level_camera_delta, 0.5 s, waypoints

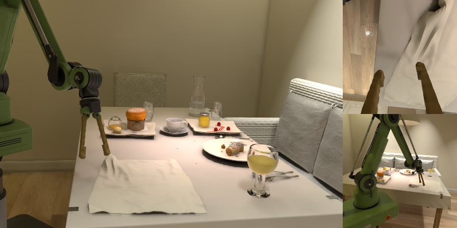R -237 411 1147, 16 95 -28, 80 4 60, 72. Camera 499, 1 22 98, 100 -6 0

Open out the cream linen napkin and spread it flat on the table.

R496516626506506475497
